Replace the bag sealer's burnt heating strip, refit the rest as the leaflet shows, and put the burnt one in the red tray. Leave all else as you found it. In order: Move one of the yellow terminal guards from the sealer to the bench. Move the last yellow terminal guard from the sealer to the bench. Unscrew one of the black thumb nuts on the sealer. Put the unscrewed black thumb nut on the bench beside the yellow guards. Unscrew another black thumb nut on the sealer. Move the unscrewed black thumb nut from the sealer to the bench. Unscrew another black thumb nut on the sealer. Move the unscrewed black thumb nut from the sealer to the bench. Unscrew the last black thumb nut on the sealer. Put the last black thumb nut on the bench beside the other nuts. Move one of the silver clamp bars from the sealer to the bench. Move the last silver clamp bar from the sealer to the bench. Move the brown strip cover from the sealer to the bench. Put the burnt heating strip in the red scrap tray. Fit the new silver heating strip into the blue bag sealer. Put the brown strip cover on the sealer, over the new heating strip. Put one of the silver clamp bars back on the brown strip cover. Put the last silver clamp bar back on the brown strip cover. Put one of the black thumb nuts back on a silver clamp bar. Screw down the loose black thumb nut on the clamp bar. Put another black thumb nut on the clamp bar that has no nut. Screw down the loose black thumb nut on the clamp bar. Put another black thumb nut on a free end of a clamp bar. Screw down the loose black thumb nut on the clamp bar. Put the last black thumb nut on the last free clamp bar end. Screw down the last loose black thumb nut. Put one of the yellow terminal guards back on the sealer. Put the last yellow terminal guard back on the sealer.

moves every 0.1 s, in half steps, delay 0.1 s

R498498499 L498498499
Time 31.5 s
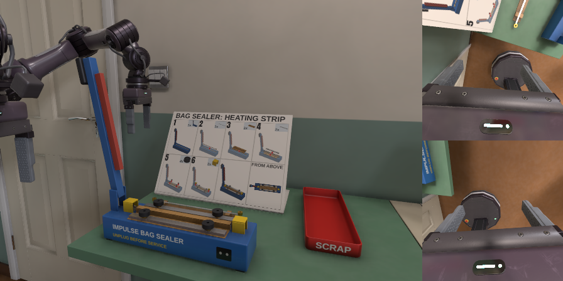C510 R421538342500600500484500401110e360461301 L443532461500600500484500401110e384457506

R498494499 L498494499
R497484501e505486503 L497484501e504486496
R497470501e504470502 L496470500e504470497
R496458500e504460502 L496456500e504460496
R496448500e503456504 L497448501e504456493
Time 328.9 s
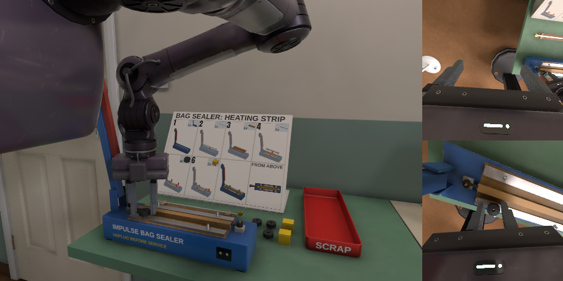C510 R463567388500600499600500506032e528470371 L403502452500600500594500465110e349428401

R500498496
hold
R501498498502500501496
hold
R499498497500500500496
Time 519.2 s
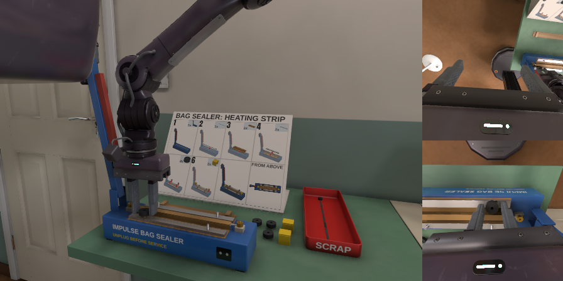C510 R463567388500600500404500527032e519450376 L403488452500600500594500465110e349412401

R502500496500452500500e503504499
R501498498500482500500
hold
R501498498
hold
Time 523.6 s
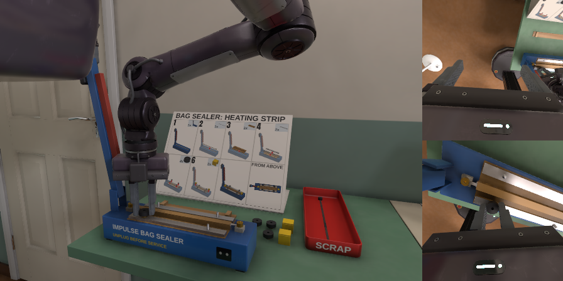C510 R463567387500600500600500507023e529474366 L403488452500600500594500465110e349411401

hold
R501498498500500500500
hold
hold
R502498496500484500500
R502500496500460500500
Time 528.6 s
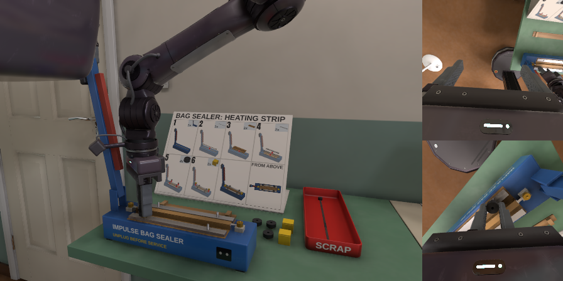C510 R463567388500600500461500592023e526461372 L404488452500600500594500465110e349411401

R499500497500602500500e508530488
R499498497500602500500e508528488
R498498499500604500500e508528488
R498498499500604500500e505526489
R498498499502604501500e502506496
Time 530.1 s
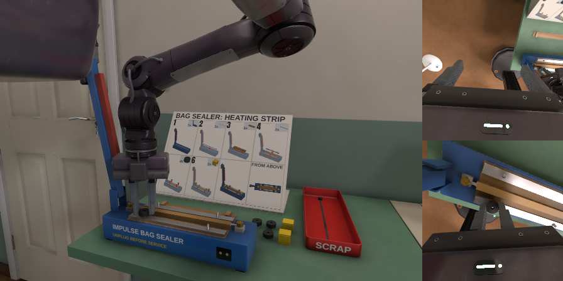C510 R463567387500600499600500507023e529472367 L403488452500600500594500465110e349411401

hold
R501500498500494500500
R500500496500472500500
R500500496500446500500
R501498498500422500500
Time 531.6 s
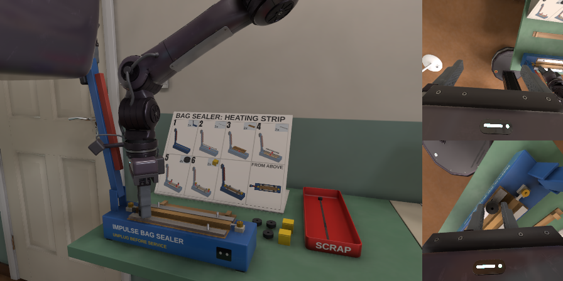C510 R463567388500600500454500589032e523457374 L403488452500600500594500465110e349411401

R502500496500398500500e481468511 Le507504504
R502500496500398500500e482474509
R499498497500400500500e495490502
R501498498501414503500 Le507502504
R502500496500434500500e500498500
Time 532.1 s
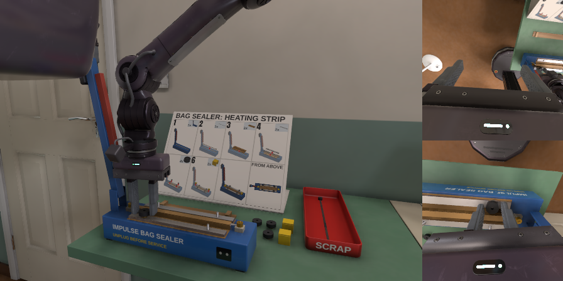C510 R463567388500600500401500511032e519450376 L403488452500600500594500465110e349412401

R502498501500464500500e503504499
hold
hold
hold
R502498496
R503498495502500501495
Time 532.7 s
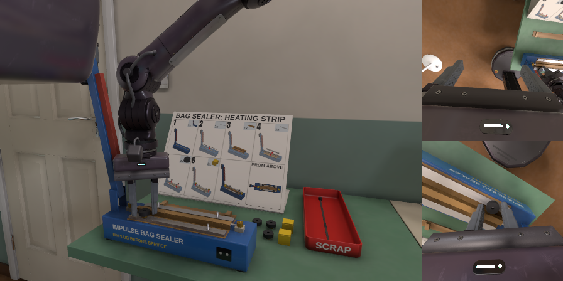C510 R463567388500600499402500479032e519450376 L403488452500600500594500465110e349412401

R502498496
R501498498500500500500
R499498497500500500495
hold
R502500496500500500495
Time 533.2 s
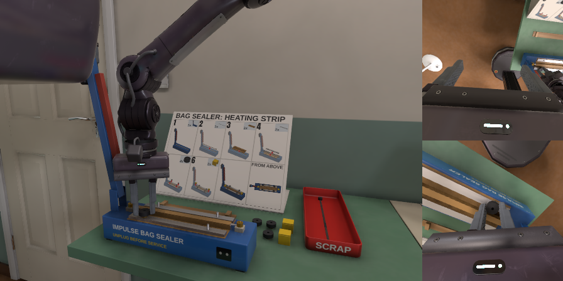C510 R463567387499600500402499479024e519449376 L403488452500600500594500465110e349412401

hold
R502500496500500500495
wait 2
R502500496500512500500
R501500498500524500500
R501500498500534500500
R501500498500540500505
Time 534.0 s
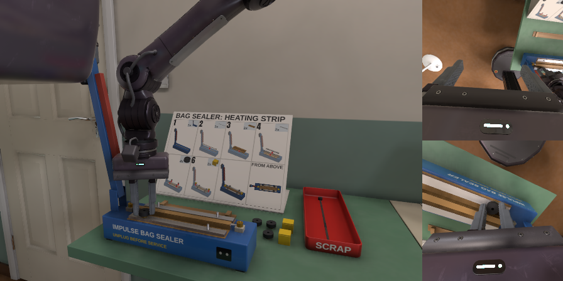C510 R463567387500600500401500488023e520450376 L403488452500600500594500465110e349412401

R501500498500544500500
R501500498500544500500
R501500498500544500500
R501500498500544500500
R501500498500542500500
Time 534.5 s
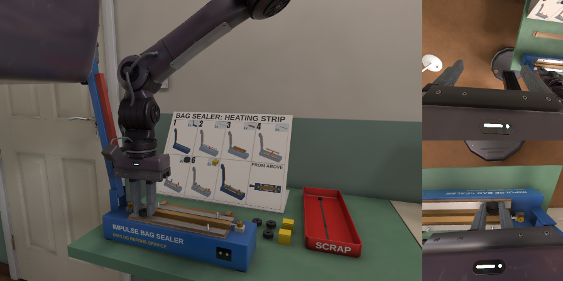C510 R463567387500600500406500533023e522455374 L403488452500600500594500465110e349412401

R501500498500544500500e504510497
R501500498500544500500
R501500498500544500500
R503500499500544500500
R503500499500542500500
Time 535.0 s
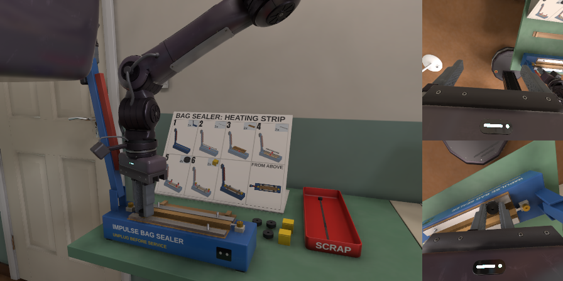C510 R463567387500600500428500570023e524458373 L403488452500600500594500465110e349411401

R501500498501542498500
R501500498501544498500
R501500498500544500500
R501500498500544500500
R501500498500544500500e504506497
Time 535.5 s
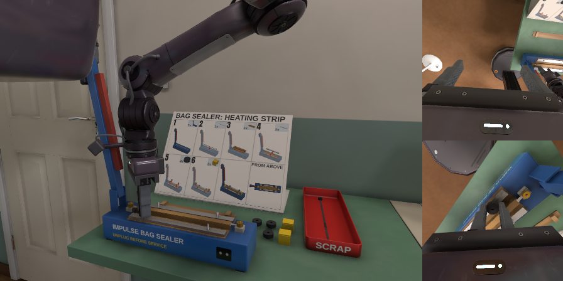C510 R463567387500600500463500593023e526462371 L403488452500600500594500465110e349411401

R501500498500544500500
R501500498500542500500
R501500498500542500500
R501500498500544500500
R501500498500544500500
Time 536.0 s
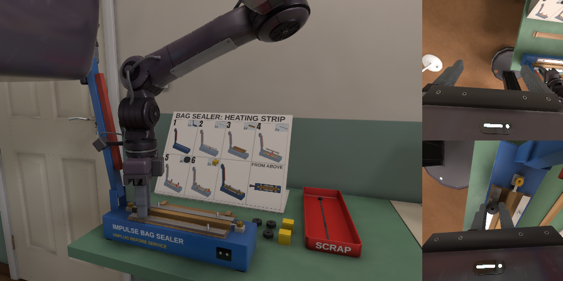C510 R463567387500600500505500600023e527465370 L403488452500600500594500465110e349411401

R501498498500544500500
R501498498500544500500
R501498498500542500500
R501498498500542500500e502506496
R501498498500544500500e501506498
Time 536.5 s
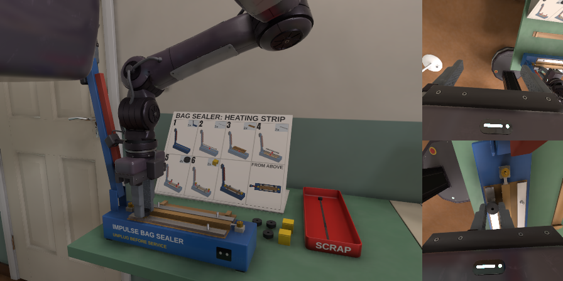C510 R463567387500600500545500589023e528469368 L403488452500600500594500465110e349411401

R501498498500544500500e502508496
R501498498500544500500
R501498498500544500500
R501498498500544500500e498492504
R501498498500544500500e498484508
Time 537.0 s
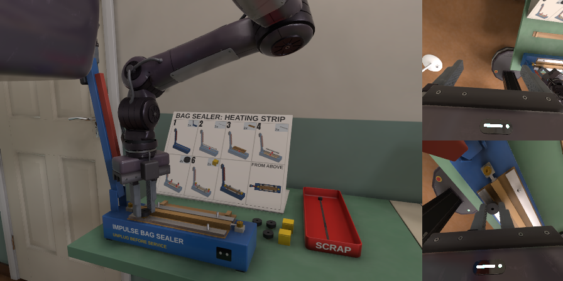C510 R463567387500600500579500562023e529472367 L403488452500600500594500465110e349411401

R501498498500542500500e501498503
R501498498500542500500e502508496
R501498498500544500500e503510495
R501498498502544501500e503510495
R501498498502536501500
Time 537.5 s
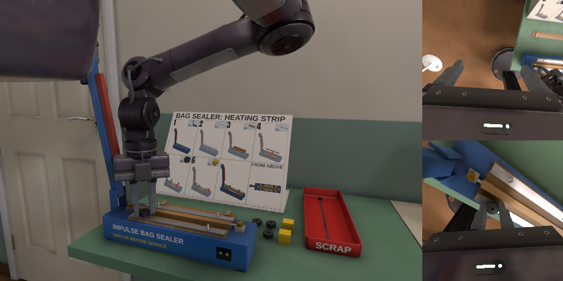C510 R463567387500600500597500524023e529472367 L403488452500600500594500465110e349411401

R501498498500526500500
R501498498500514500500
hold
hold
R501498498500500500514
R501498498500500500510
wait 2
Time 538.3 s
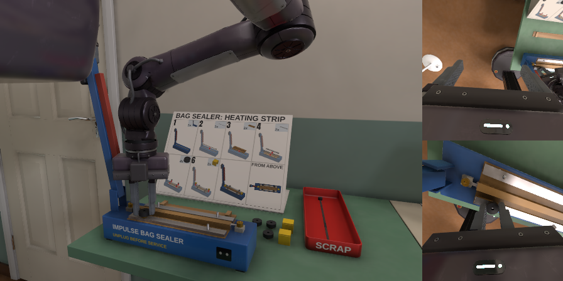C510 R463567387500600500600500507022e529473367 L403488452500600500594500465110e349412401

hold
hold
R501500498500496500500
R501500498500474500500
R502500496500448500500
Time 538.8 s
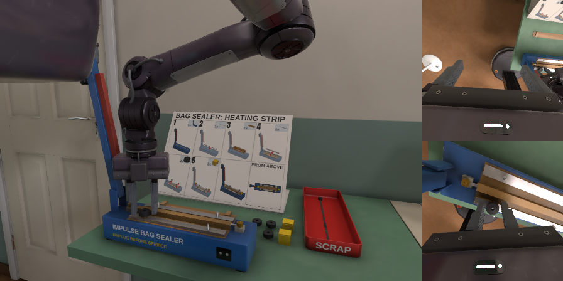C510 R463567388500600500600500509032e529473367 L403488452500600500594500465110e349412401

R502498496502422501500e496478509
R502498496502404501500e495472511
R502498496500398500500e492472512
R502500496500398500500e489472513
R501500498500398500500
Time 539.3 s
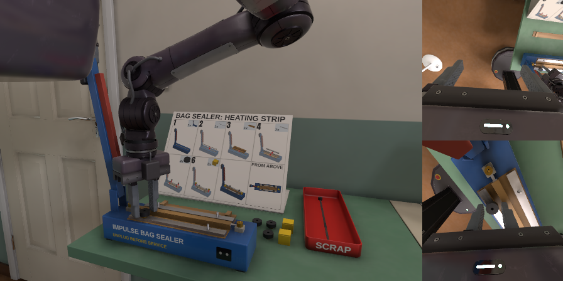C510 R463567387500600500573500568032e528467369 L403488452500600500594500465110e349411401

R501498498500396500500
R501498498500396500500
R502498496500396500500e487466513
R501498498500398500500e484464514
R501498498500398500500e483468512
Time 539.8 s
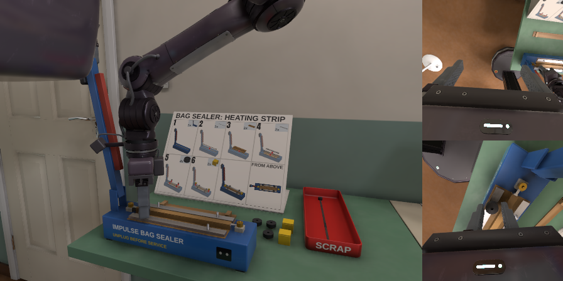C510 R463567388500600500472500596032e525459373 L403489452500600500594500465110e349412401

R499498497500398500500e483470512
R501500498502398501500e481468511
R502500496499396502500
R501496498500400500500e494490504
R499498497500416500500
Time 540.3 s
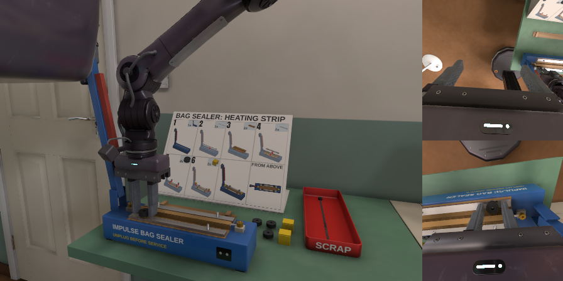C510 R463567388500600500404500529032e519450376 L403488452500600500594500465110e349412401

R501500498500436500500
R501500498500464500500
R500500496500488500500
hold
R501498498
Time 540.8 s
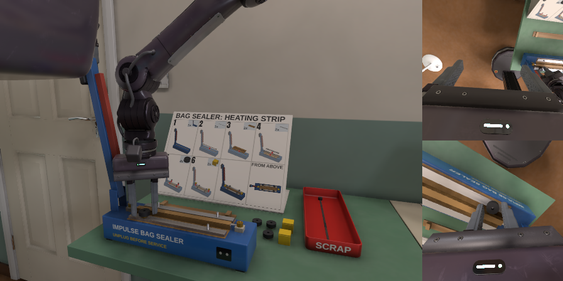C510 R463567387501600500402500479032e518449376 L403489452500600500594500465110e349411401

R501498498501500503495
hold
R502498496500500500500
R501498498500500500495
hold
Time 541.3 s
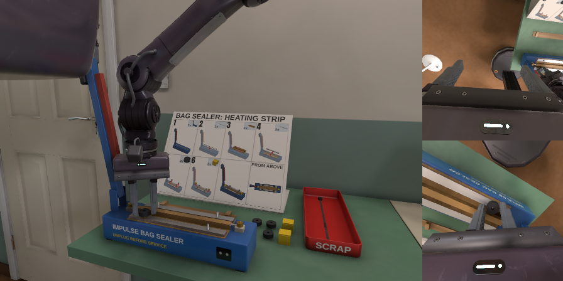C510 R463567387500600500402500479027e518449376 L404488452500600500594500465110e349411401

R501500498500502500495
hold
R501500498500500500495
hold
hold
R501500498500510500500
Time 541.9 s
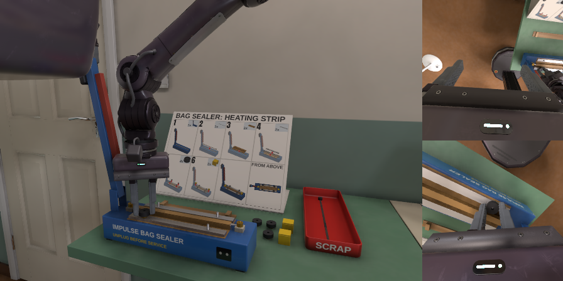C510 R463567387500600499402500480023e518449376 L403488452500600500594500465110e349411401

R501498498501524498500
R501498498502534501500
R502498496502540501505
R502498496500544500500
R502498496500544500500
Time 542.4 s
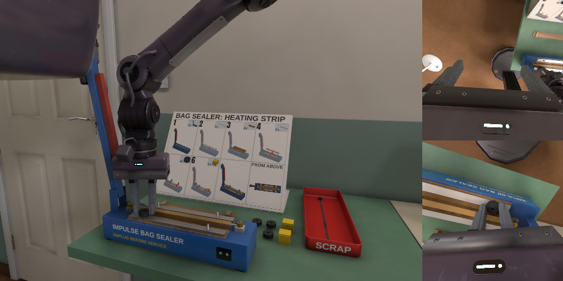C510 R463567388500600500400500504023e520451375 L403488452500600500594500465110e349411401

R502498496500544500500
R502498496500544500500
R502498496500544500500
R499498497500544500500e505508498
R499498497500542500500
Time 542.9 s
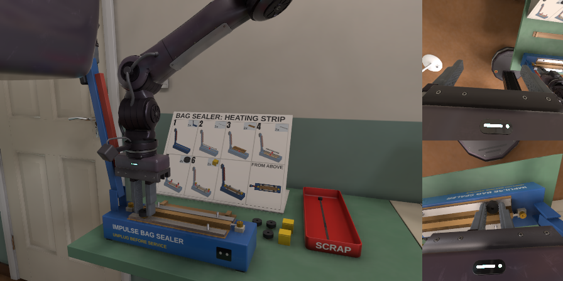C510 R463567388500600500411500546023e523456374 L403488452500600500594500465110e349411401

R499498497500542500500
R499498497500544500500
R499498497500544500500
R499498497500544500500
R499498497500544500500
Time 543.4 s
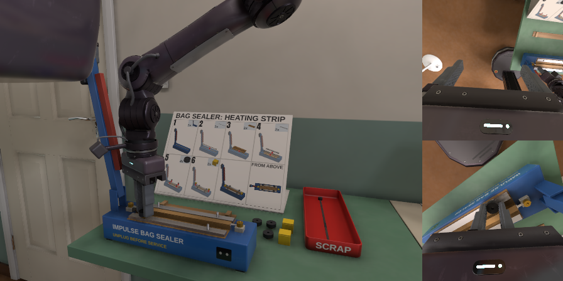C510 R463567388500600500438500578023e525459373 L404488452500600500594500465110e349412401

R499498497500544500500
R499498497500544500500e504508497
R498498499500542500500e504506497
R498498499500542500500e504510496
R498498499500544500500e507512495
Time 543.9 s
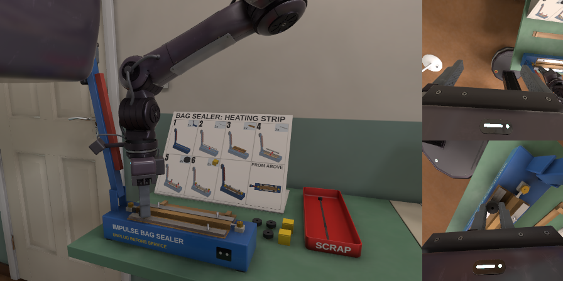C510 R463567387500600500472500596023e526462371 L404488452500600500594500465110e349411401

R498498499502544501500e505512494
R498498499502544501500e505512494
R498498499500544500500e504512496
R498498499500544500500e504512496
R498498499502544501500e505512494
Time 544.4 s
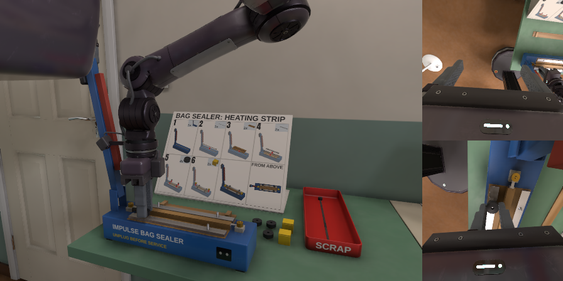C510 R464567387501600500514500599022e527466370 L404488452500600500594500465110e349411401

R498498499502544501500e505512494
R499498502502542501500e504512496
R499498502502542501500e504512496
R499498502502544501500e504510493
R499498502502544501500e504510493
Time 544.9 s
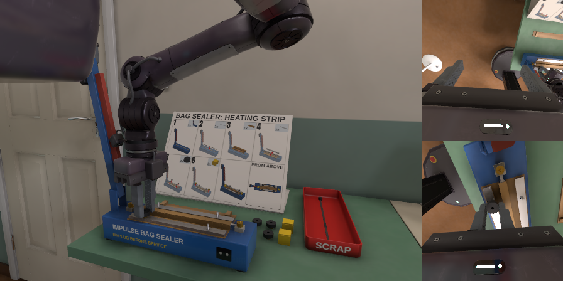C510 R464567387501600500557500582022e528469369 L403488452500600500594500465110e349412401

R499498502502544501500e503510495
R499498502502544501500e503504499
R499498502502544501500e500488504
R499498502502544501500e498490504
R501498503502542501500
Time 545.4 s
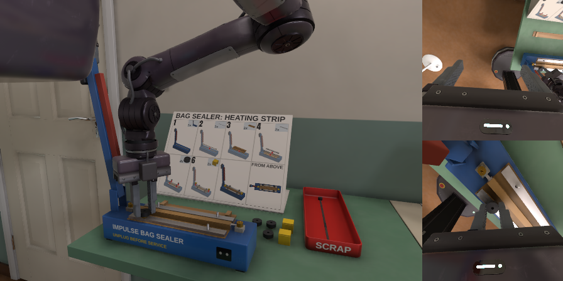C510 R463567387500600500586500551022e528470368 L403488452500600500594500465110e349411401

R501498503502532501500
R501498503502520501500
R501498503502516501500
R501498503502514501500
R501498503502514501500
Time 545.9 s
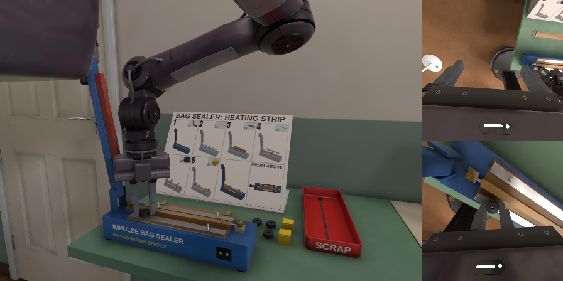C510 R463567387500600499596500527022e529471367 L403488452500600500594500465110e349411401

R501498503503514499500
R501498503501512498500
R501498503500510500500
R501498503502510501500
R501498503502510501500
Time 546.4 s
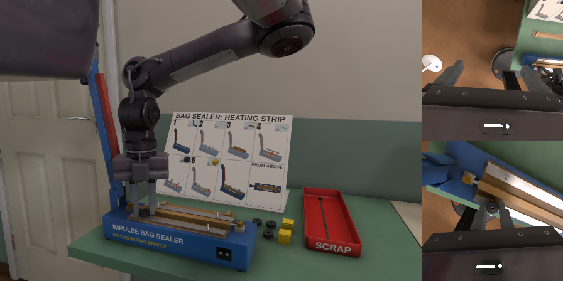C510 R463567387500600499599500515023e529472367 L404488452500600500594500465110e349411401

R501498503503508499500
R501500498500500500500
hold
hold
hold
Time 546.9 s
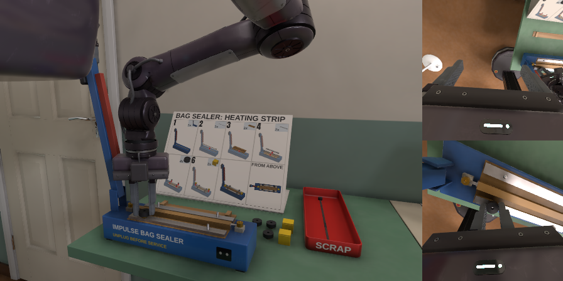C510 R463567387500600499600500510022e529473367 L403488452500600500594500465110e349411401

hold
R501498498500500500504
hold
R501500498500502500500
R501500498500504500500
R501500498500506500500
R501500498502506501500
R501500498502506501500
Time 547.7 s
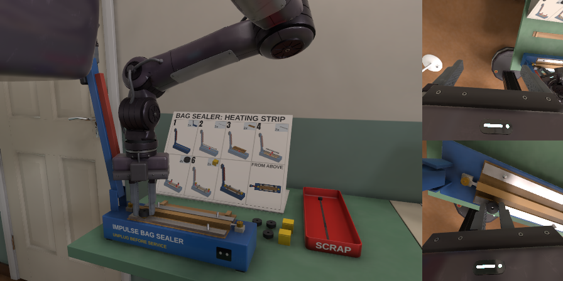C510 R463567387500600499600500507022e529473367 L403488452500600500594500465110e349411401

R501500498500506500500
R501500498500506500500
R501500498500506500500
hold
R501500498500504500500
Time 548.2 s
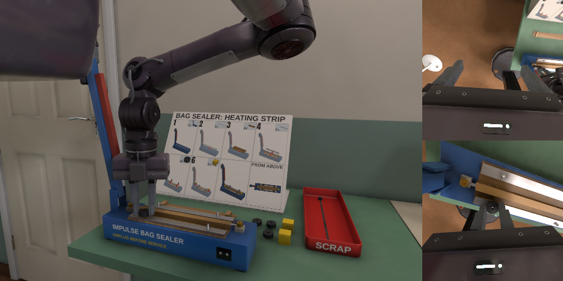C510 R463567387500600499600500503022e529473366 L403488452500600500594500465110e349411401

R501500498500506500500
R501500498500506500500
R501500498500506500500
R501500498500506500500
R501500498500506500500
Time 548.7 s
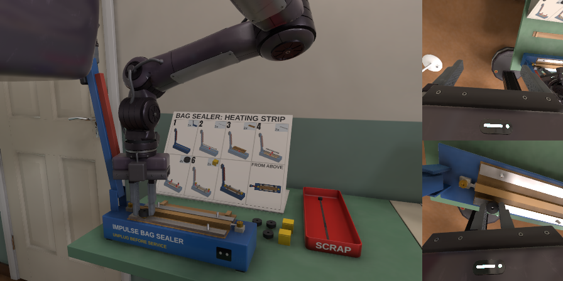C510 R463567387500600499600500498022e529474366 L403488452500600500594500465110e349411401

hold
hold
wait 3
R501500498502502501500
R501500498502504501500
R501500498500506500500
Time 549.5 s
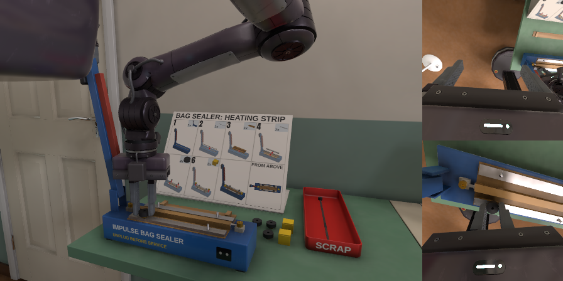C510 R463567387500600499600500496022e529474366 L403488452500600500594500465110e349411401

R501500498500506500500
R501500498500506500500
hold
R501498498500504500500
hold
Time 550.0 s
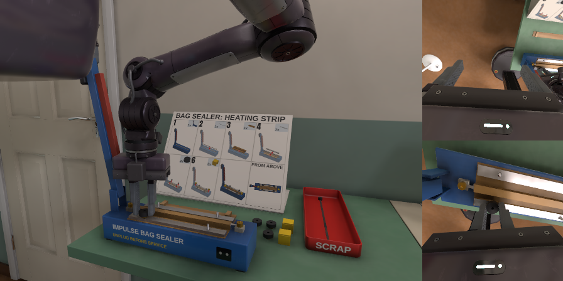C510 R463567387500600499600500492022e529474366 L403488452500600500594500465110e349411401

hold
R501498498500504500500
hold
hold
R501498498502504501500
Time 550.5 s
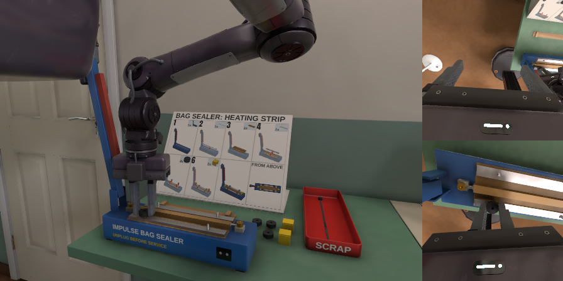C510 R463567387500600499600500490022e529475366 L403488452500600500594500465110e349411401

R501498498502506501500
R501498498500506500500
hold
R501498498500504500500
hold
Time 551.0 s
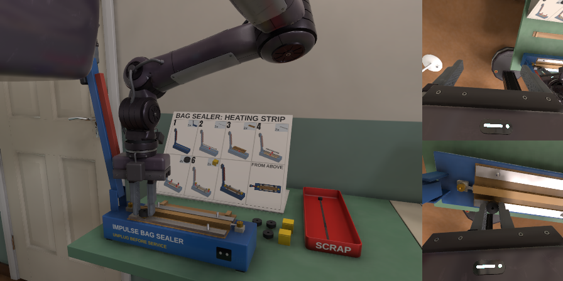C510 R463567387500600499599500487022e529475366 L403488452500600500594500465110e349411401

R501498498500504500500
hold
hold
R501498498500504500500
hold
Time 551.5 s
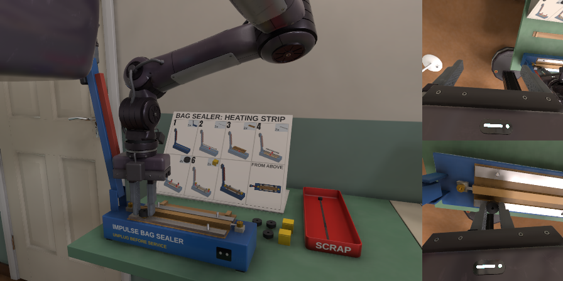C510 R463567387500600499599500485022e529475366 L403488452500600500594500465110e349411401

R501498498501504498500
R501498498501506498500
R501498498500506500500
R501498498500506500500
hold
